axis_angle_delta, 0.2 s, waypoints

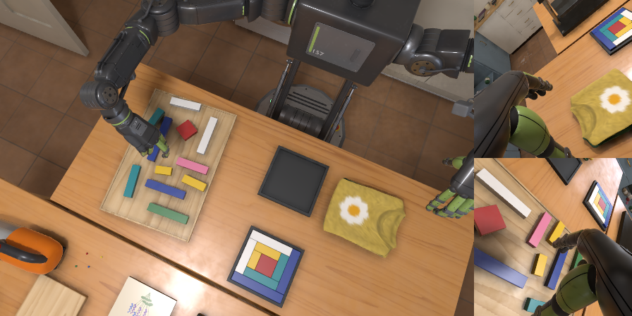R 545 -391 134, 20 -17 -97, -1 98 -17, 96, tips 15 -12 123, 23 106 124, 6 106 125, -10 40 66, -21 39 60. L 384 328 292, 0 0 -100, -100 0 0, 96, tips 15 12 123, 21 -106 124, 4 -106 125, -13 -107 122, -28 -104 102. Base. Camera 692 -32 1014, -24 -12 -96, -41 91 -1

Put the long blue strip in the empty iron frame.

right position: -2.1 -0.4 0.6; rotation: 0.57 0.81 0.16 6.4; thumb: 0.0 0.0 0.0; index: -0.1 0.0 0.0; ring: 0.0 0.0 0.0; little: 0.0 0.0 0.0
left position: 0.0 0.0 0.0
